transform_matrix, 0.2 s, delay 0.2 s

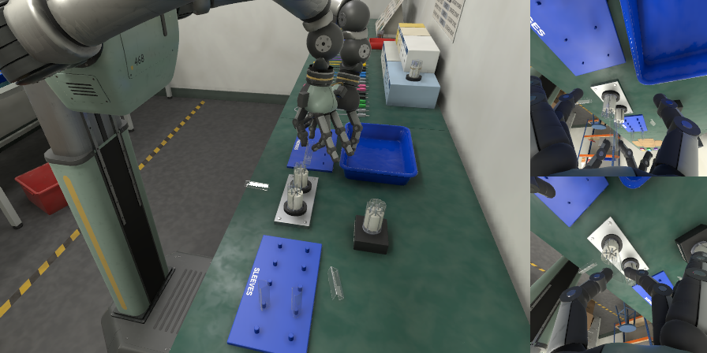R 483 53 153, -7 -10 -99, 84 -55 0, 15, tips 0 -18 145, 23 99 133, 0 15 147, -23 93 137. L 529 165 107, -15 -34 -93, 92 -39 0, 105, tips 0 62 145, 23 -102 129, 0 -61 147, -23 -102 129. Base. Camera 560 -671 568, -21 79 -58, 97 24 -3
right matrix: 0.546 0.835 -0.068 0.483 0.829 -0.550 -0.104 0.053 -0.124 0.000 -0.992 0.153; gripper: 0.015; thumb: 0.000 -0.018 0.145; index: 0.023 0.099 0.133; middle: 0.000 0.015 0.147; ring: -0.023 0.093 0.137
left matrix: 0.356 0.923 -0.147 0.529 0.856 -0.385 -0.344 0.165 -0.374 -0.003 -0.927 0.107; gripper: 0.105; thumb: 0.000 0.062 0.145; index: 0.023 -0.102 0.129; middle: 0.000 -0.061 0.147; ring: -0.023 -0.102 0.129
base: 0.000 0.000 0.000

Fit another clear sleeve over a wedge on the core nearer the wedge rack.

right matrix: 0.587 0.804 -0.099 0.484 0.799 -0.594 -0.092 0.052 -0.133 -0.025 -0.991 0.149; gripper: 0.000; thumb: 0.000 -0.015 0.145; middle: 0.000 0.011 0.146; ring: -0.023 0.098 0.133
left matrix: 0.356 0.923 -0.147 0.529 0.857 -0.385 -0.343 0.166 -0.373 -0.004 -0.928 0.106; gripper: 0.106; thumb: 0.000 0.063 0.145
